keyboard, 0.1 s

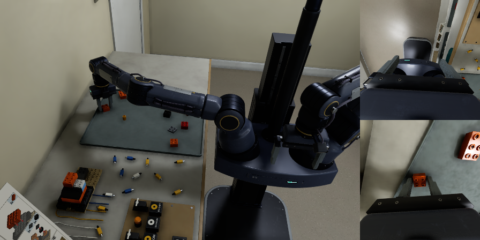R -325 882 1148, 0 100 0, 87 0 50, 42. L 360 642 598, 0 100 0, -99 0 12, 110. Base. Camera 906, 2 64 77, 100 -4 0

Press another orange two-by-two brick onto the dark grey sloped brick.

R> d1 x40
